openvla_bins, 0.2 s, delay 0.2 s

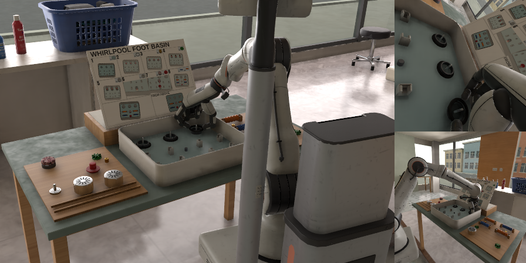R -4 -11 1759, 1 84 54, -99 -8 14, 30, tips 22 31 156, 23 101 157, 9 63 92, -15 60 82, -31 58 75. Base. Camera 754, 2 -91 -42

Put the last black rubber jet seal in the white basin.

128 131 130 128 128 128 26 128 128 128 128 128 128 128 128 128 128 128 128 128 128 128 128 128 128
